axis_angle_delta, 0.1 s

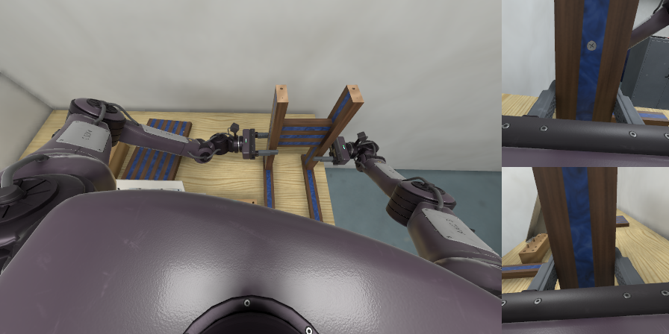R 523 -147 140, -25 97 -1, 97 25 -1, 64. L 480 19 190, 26 -97 1, -97 -26 1, 64. Base. Camera 117 15 727, 41 11 -90, 25 -97 0

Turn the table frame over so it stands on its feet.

right position: -0.1 0.0 0.0; rotation: 0.66 -0.63 -0.40 0.1; gripper: 5.4
left position: -0.1 0.0 0.1; rotation: -0.28 0.96 -0.03 0.7; gripper: 5.4
base: 0.0 0.0 0.0
